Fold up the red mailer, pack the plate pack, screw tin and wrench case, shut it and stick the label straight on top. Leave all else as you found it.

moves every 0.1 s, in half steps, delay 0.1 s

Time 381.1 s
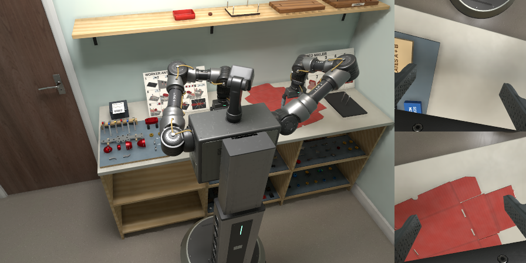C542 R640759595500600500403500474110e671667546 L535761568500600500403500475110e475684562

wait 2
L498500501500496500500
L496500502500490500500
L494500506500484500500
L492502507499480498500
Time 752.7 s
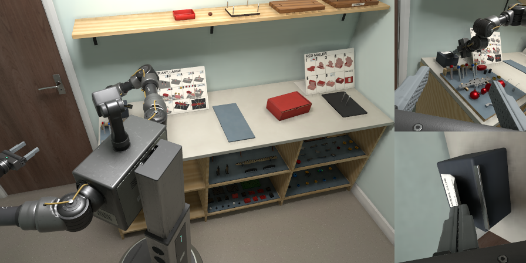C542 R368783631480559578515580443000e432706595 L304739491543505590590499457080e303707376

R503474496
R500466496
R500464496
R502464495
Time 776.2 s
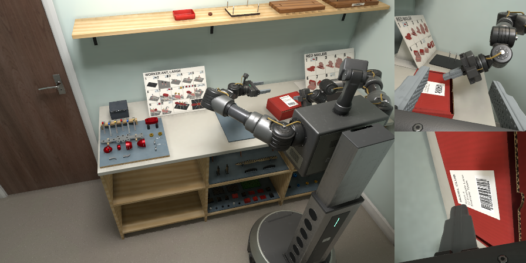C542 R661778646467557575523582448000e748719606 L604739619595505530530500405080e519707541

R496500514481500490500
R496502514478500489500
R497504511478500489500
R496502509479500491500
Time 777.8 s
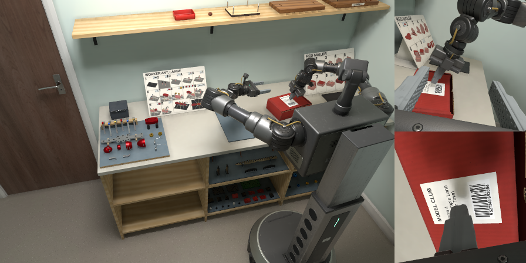C542 R658785653489596527539529412000e722707612 L604739619595505530530499405080e519707541

R496516505481500490500e443478500
R496516505481500490500
R496510505482500492500e439490497
R498512505483502494500
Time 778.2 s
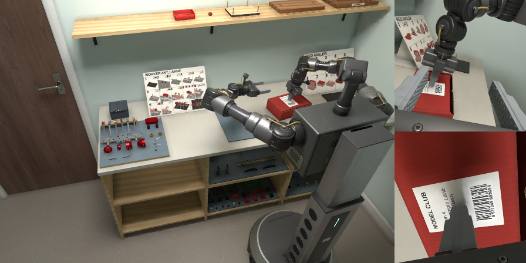C542 R657788654495599512540513409000e711704613 L604739619595505530530500405080e519707541

R500508504488500495500e456492495
R501506502493500495500
R501500502496500497500
R500500500
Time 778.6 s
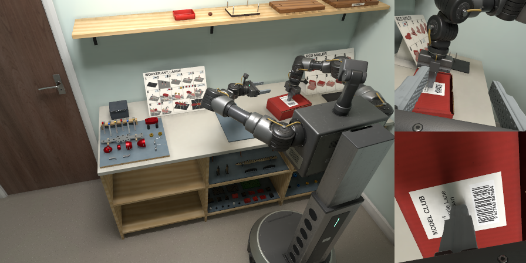C542 R657790655499600504540504408000e700703612 L604739619595505530530500405080e519707541

hold
hold
hold
R500502500
R500506500
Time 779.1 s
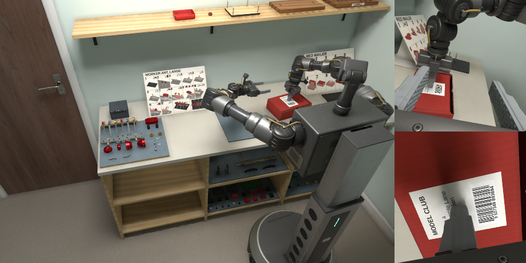C542 R657790655499600504540504408000e700703612 L604739619595505530530499405080e519707541

R500508500
R500508500
R500506500
R500508500
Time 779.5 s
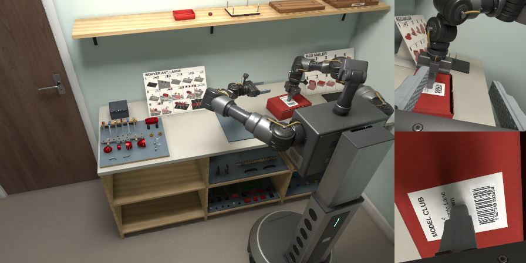C542 R657791655499600504540504408000e700704612 L604739619595505530530500405080e519707541

hold
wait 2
R500508500500500500514
R500506500500500500509
hold
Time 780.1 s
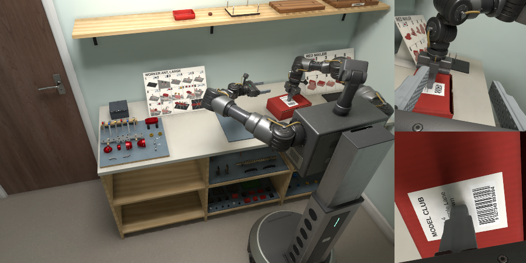C542 R657791655499600504540504408005e700704612 L604739619595505530530500405080e519707541

R502508499
hold
hold
R501508502500500500512
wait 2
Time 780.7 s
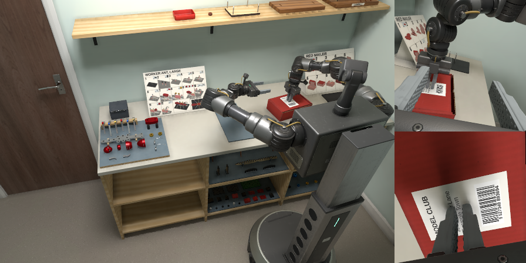C542 R657791655499600504540504408008e700704612 L604739619595505530530500405080e519707541

R501506502
hold
hold
R503508496499500498514
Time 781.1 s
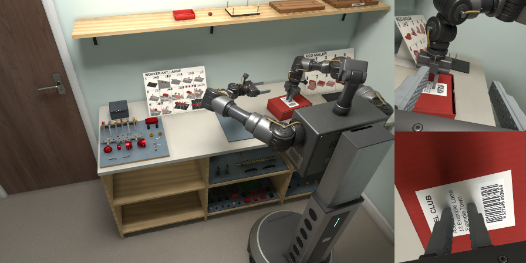C542 R657791655499600504540504408019e700704612 L604739619595505530530500405080e519707541

hold
R502508499
R502508499500500500500
R502508499500500500515
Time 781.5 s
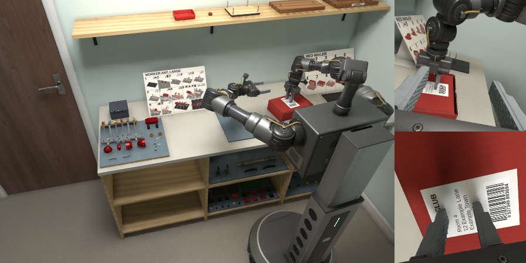C542 R657791655499600504540504408033e700704612 L604739619595505530530500405080e519707541

hold
hold
hold
R502506499500500500515
hold
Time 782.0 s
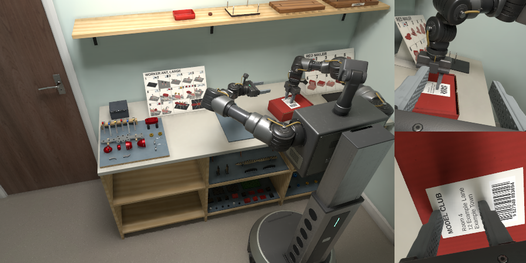C542 R657791655499600504540504408047e700704612 L604739619595505530530500405080e519707541

R502508499
hold
R502508499500500500514
hold
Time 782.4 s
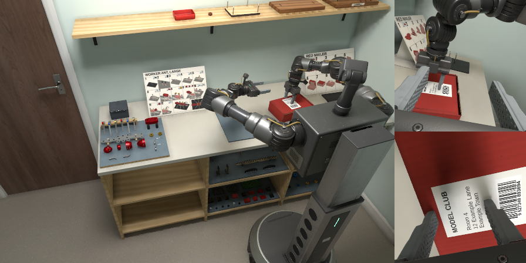C542 R657791655499600503540503408075e699704612 L604739619595505530530500405080e519707541

hold
hold
R502506499503500501513
hold
R502508499
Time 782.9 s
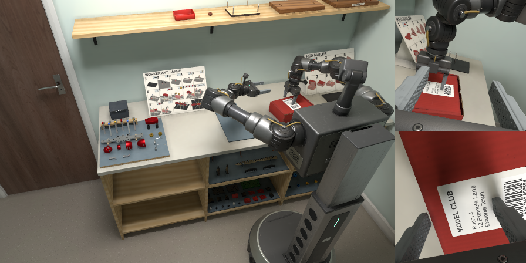C542 R657791655499600503540504408087e700704612 L604739619595505530530500405080e519707541

hold
R502508499500500500500
hold
hold
hold
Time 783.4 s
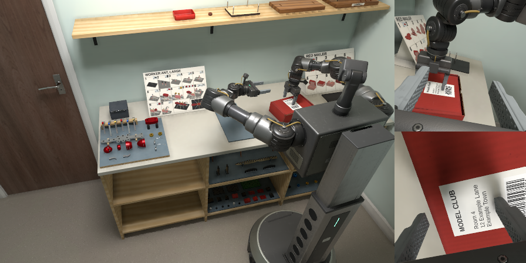C542 R657791655499600503540503408087e700704612 L604739619595505530530500405080e519707541

R502504499
R502498499
R503494501
R503490501
R504492491
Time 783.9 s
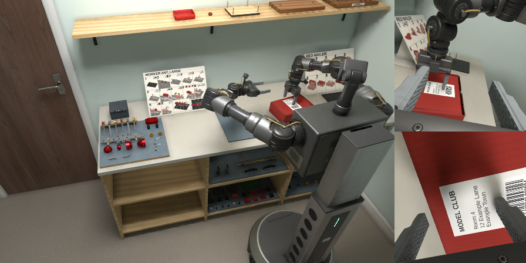C542 R657790655499600503540504408088e701703612 L604739619595505530530499405080e519707541

R508496482
R512498475
R512500475
R511500478e526490502
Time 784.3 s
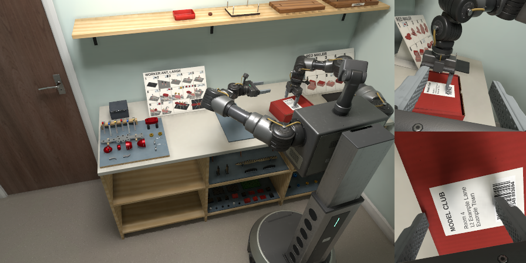C542 R659789651499600504540504408088e705702612 L604739619595505530530499405080e519707541

R511502478500500500500
R508504482e516490500
R506508485
R503504494
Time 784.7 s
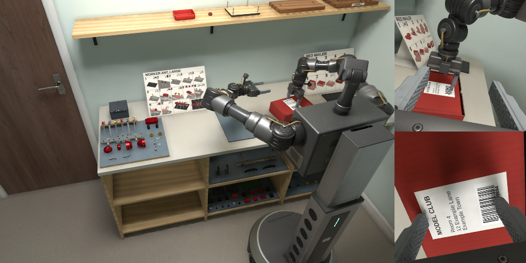C542 R661790647499600504540504408088e710701612 L604739619595505530530499405080e519707541

hold
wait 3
R502500499
hold
hold
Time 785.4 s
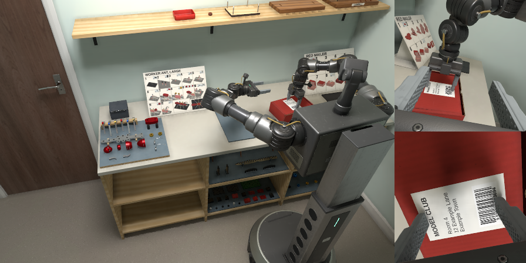C542 R661790646499600504540504408088e710700612 L604739619595505530530499405080e519707541

hold
R500504500
R500508500
R500510500
R501512502
